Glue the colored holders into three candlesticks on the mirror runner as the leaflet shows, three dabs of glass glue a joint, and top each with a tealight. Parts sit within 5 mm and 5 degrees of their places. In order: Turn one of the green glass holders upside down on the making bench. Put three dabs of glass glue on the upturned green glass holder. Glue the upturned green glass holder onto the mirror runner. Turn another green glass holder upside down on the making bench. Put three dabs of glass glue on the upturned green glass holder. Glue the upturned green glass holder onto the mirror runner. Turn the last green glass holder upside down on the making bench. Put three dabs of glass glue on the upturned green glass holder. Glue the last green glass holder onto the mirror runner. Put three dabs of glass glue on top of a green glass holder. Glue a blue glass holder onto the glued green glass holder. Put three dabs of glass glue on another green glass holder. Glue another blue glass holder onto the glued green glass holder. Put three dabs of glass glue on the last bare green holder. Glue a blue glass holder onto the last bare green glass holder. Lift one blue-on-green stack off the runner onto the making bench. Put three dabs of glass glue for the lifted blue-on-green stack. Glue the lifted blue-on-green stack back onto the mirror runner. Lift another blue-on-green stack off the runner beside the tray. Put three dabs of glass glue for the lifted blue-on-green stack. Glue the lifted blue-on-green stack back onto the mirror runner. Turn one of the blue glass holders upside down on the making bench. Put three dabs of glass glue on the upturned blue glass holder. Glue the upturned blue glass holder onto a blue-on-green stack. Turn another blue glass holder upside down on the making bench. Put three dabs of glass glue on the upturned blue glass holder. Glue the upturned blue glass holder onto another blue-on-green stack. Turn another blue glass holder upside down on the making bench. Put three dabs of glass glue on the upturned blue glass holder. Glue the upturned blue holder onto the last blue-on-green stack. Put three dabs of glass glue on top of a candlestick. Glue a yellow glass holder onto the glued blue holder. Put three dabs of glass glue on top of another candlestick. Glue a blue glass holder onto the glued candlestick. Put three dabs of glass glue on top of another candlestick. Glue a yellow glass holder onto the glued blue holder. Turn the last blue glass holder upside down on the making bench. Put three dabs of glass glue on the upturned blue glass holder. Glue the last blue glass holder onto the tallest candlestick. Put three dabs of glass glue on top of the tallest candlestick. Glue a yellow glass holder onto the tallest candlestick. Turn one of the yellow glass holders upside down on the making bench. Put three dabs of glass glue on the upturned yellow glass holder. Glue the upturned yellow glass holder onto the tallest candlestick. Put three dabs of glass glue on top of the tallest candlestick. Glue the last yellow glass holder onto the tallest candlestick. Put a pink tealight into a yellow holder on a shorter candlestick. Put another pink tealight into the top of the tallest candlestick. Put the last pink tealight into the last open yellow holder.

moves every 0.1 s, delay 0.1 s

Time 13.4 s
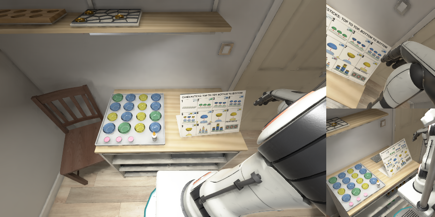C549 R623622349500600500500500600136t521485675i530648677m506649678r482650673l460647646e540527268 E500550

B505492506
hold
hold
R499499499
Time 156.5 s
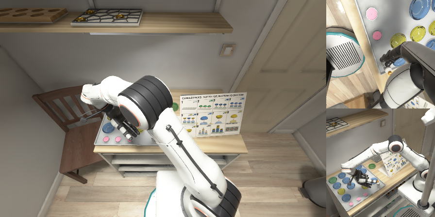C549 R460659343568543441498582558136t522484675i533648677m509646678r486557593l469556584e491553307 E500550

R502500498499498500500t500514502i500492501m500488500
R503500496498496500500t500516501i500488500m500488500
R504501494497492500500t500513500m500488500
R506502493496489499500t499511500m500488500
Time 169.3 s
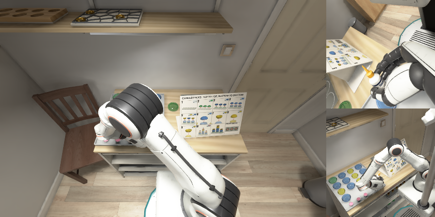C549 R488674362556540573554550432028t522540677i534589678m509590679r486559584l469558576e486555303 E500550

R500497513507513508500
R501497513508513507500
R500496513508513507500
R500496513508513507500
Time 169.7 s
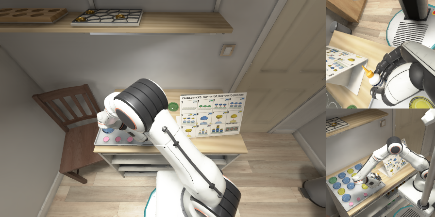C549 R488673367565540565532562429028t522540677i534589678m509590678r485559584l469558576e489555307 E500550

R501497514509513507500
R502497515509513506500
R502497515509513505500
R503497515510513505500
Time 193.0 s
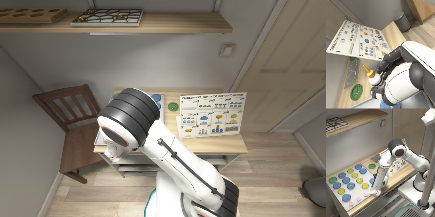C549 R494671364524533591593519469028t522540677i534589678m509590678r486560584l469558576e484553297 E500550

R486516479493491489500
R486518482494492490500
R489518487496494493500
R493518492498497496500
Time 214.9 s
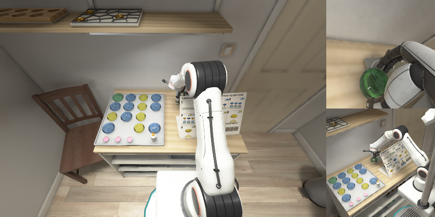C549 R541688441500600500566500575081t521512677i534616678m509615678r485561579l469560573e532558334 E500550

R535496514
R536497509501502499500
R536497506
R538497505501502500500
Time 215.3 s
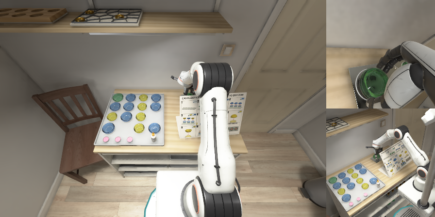C549 R556687447500600500568500573081t521512677i534616678m509615678r485561579l469560572e539561337 E500550

R540500503500502500500
R539501503
R535502502501502499500
R529502501
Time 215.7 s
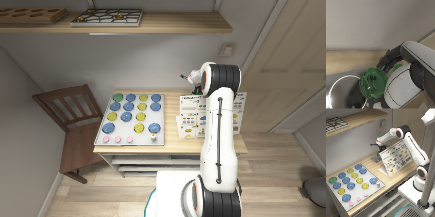C549 R573688450500600500570500572081t521512677i534616678m509615678r485561579l469560572e546563339 E500550

R518505500
R510507499
R504508499
R503507499
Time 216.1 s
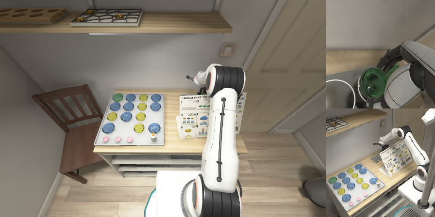C549 R582691450500600500571500571081t521512677i534616678m509615678r485561579l469560572e550566340 E500550

R502505499
R502502499
R501500498
hold
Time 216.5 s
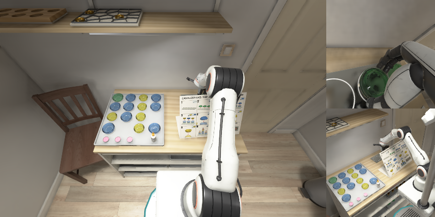C549 R583694450500600501571499571081t521512677i534616678m509615678r485561579l469560572e551567341 E500550

hold
hold
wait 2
R499498499
hold
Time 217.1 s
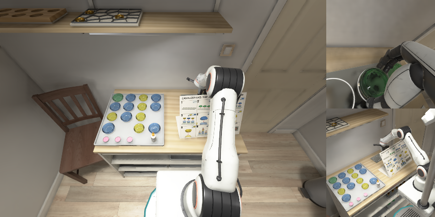C549 R583694450500600501571499571081t521512677i534616678m509615678r485561579l469560572e551567341 E500550

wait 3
R500499498
R501499497
R501500497
R500500498
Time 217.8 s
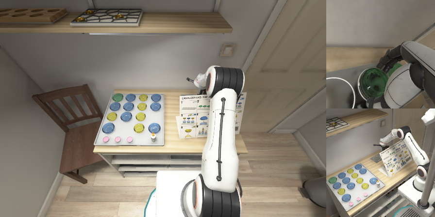C549 R583694449500600501571499571081t521512677i534616678m509615678r485561579l469560572e551567341 E500550

R499501498
R500501499
R500501499
R500500499
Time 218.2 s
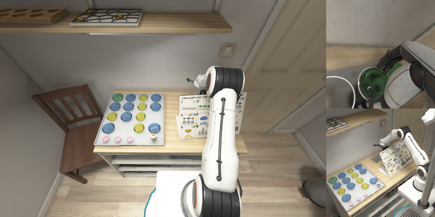C549 R583695449500600501571499571081t521512677i534616678m509615678r485561579l469560572e551567341 E500550

R500500499
R501501499
hold
R500498499t500514499i499493499m500495499
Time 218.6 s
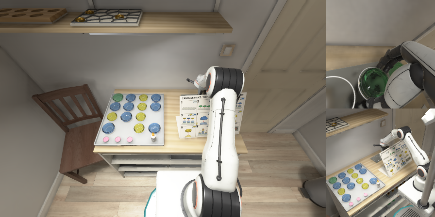C549 R583695449500600501571499571081t521512677i534616678m509614678r485561579l469560572e551568341 E500550

hold
hold
R500498499
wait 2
R500499499t501511500i499494500m500495500
Rt500505500i500498500m500498500
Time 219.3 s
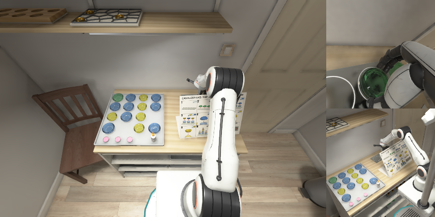C549 R583695449500600501571499571081t521513677i534616678m509615678r485561579l469560572e551568341 E500550

Rt500499500i500501500m500501500
Rt500499500i500501500
Rt500498500i500502500m500502500
Rt500498500i500502500m500502500
Rt500496500i500505500m500505500r500500501l500500501
Rt500493500i500509500m500510500r500499502l500500504
Rt500496500m500509500r500497508l501497507
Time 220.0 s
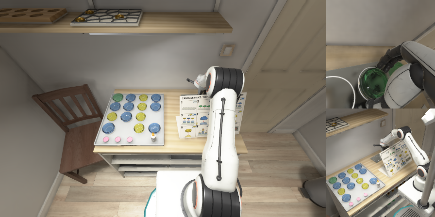C549 R583695449500600501571499571089t521509677i534620678m509618678r485561580l469560573e551568341 E500550

Ri499505500r500498505l502495506
Rr500498509l501497506
Rr500499507l501498504
Rl501500503
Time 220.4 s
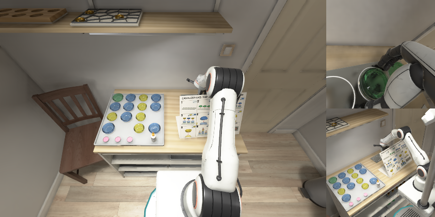C549 R583695449500600501571499571101t521505677i534628678m509627678r486558588l469555580e551568341 E500550

Rr500500503l501500502
hold
hold
R500497499l500500501
R500495499
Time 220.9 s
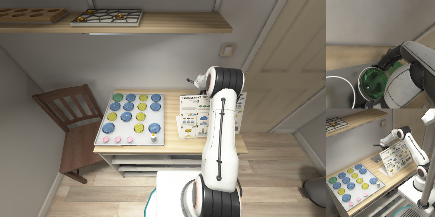C549 R583695449500600501571499571101t521505677i533628678m509627678r486557594l470555584e551568341 E500550

R500491499
R500487499
R500483498
R500481498
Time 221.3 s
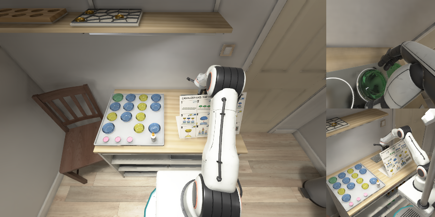C549 R583692449500600501571499571101t521505677i533628678m509627678r486557594l470555585e551566340 E500550

R500478498
R499475497
R500473495
R500472494
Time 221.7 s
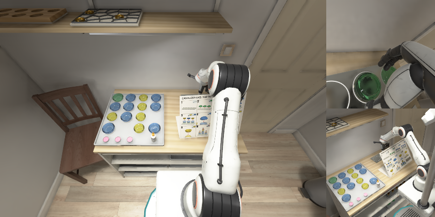C549 R583683448501600501571499571101t521505677i533628678m509627678r486557594l470555585e550561336 E500550

R501474494
R500478496
R501486497
R500491498
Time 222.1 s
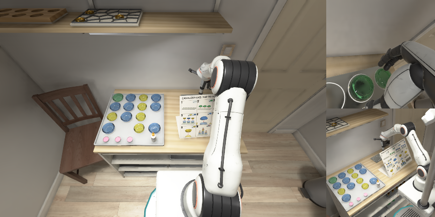C549 R583672447501600501571499571101t521505677i533628678m509627678r486557594l470555585e549555331 E500550

hold
hold
hold
hold
Rt501498500i499503500m499493498
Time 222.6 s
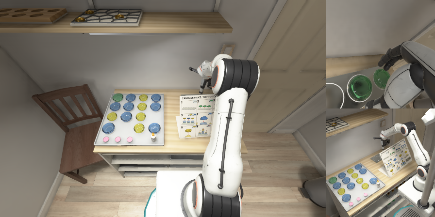C549 R583670446500600501571499571101t521505677i533628678m509627678r486557594l470555585e549554330 E500550

Rt500492501i495510501m498469487
Rt501485500i492512501m498441457
Rt500485499i491516498m500447438
Rt500489498i493510497m501472451
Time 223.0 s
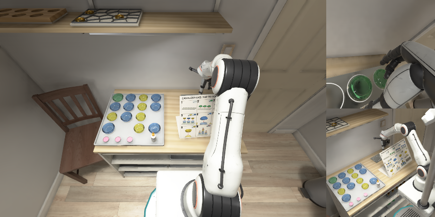C549 R583670446500600501571499571095t521492677i527640679m507577647r486557594l470555585e549554330 E500550

Ri497506498
Ri498502499m501498491
Rt500499500m501500494
Rt500503501i499497501
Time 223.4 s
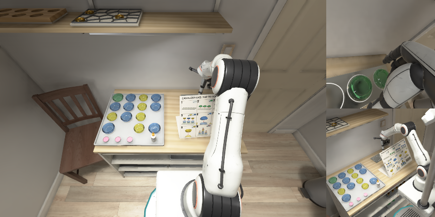C549 R583670446500600501571499571098t521485675i522648676m509561609r486557594l470555585e549554330 E500550

R496498499500498500500t500508501i500492502
R490497498500496499500t500513501i500487502
R481495496500492499500t500512500i500485501
R473494495501488498500t500511500i500489500
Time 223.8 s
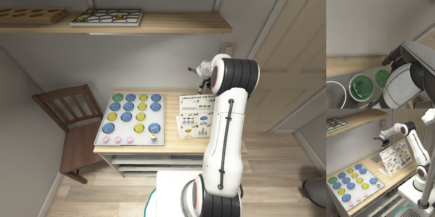C549 R580670446501600501568499574082t521496677i521637678m509562606r486557594l470555585e549553330 E500550

R467493494501485497500t500503500i500498500m500500499r500500499l500500499
R463492493500483497500t500502500i500500499r501500500l500501500
R462492493500482497500t500502500i500499500
R461492492500482497500t500508501i500493501m500500498r500500498l501501498
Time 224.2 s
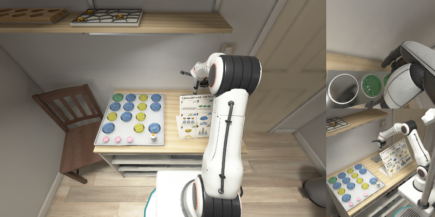C549 R566667444506600502548495587072t521502677i521630678m509562605r486557594l470556584e545549325 E500550

R462493492500483497500t500501500i500498500m499500500r499500500l501500500
R462494492500483496500t500503500i500495500m500500499r499500499l500500499
R463495494499483496500t500497499i500503499m500500501r500500501l500499501
R464495496499484495500m500500501
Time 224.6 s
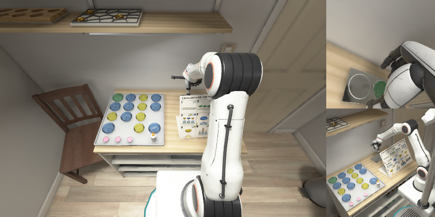C549 R549664441512599505523493597065t521507677i521625678m509562604r486557593l470556584e540544320 E500550

R465495498499484494500t500498500i500503500
R465495499499484494500
R466496502499484493500
R467497504499485492500
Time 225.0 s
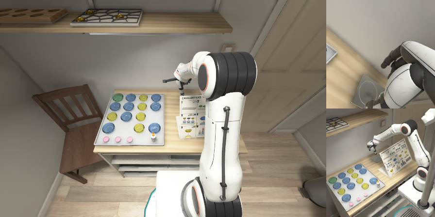C549 R535662441521598507498493600069t521504677i521628678m509562605r486557594l470555584e535543318 E500550

R465498507499486491500
R464497509499486490500
R464498511498487489500
R464497514498487488500
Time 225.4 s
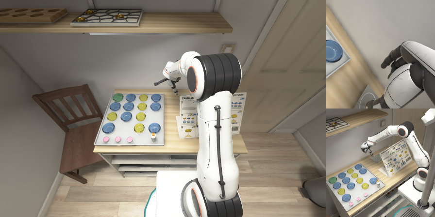C549 R520661445534594511476497597069t521504677i521628678m509562605r486557594l470555585e530545320 E500550

R462500516498487488500
R459501516498488488500
R457502515498489487500
R454503515498489487500
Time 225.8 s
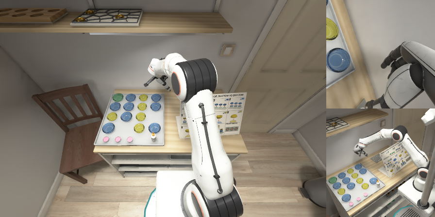C549 R503661453549586514459508591069t521504677i521628678m509562605r486557594l470555585e521553327 E500550

R453505512498489488500
R451507510499490489500
R447508506500490491500
R446509503500491492500
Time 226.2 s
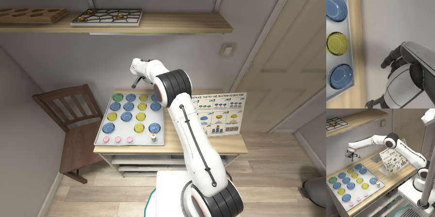C549 R482663458561577520448520583069t521504677i521628678m509562605r486557594l470555585e508566333 E500550

R447509500501491493500
R447511497502491495500
R447510494503492497500
R448509493504492499500
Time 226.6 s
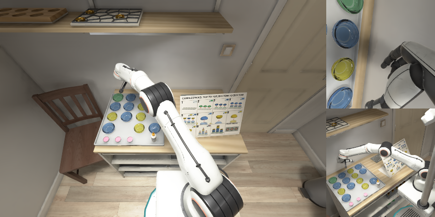C549 R459668459566570528440525576069t521505677i521628678m509562605r486557594l470555585e496581336 E500550

R447509492506491500500
R449507492507491502500
R449506492507491504500
R450505493508491506500
